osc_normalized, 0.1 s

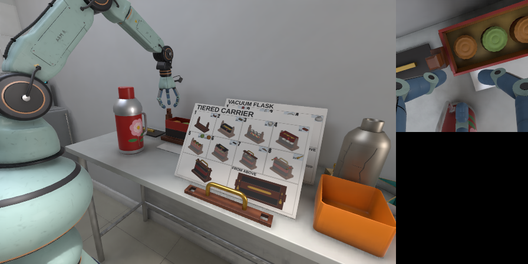R 554 -176 1065, 16 -4 -99, -87 -47 -12, 49, tips 0 -31 146, 27 16 146, -30 18 146. Base. Camera -342 -585 1238, 91 25 -32, 27 -96 3

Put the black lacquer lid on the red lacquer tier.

[-0.001, 0.075, 0.023, -0.021, 0.009, 0.191, 0.38, 0.000, 0.021, 0.000, -0.024, -0.015, 0.001, 0.015, -0.008, 0.000, 0.000, 0.000, 0.000]
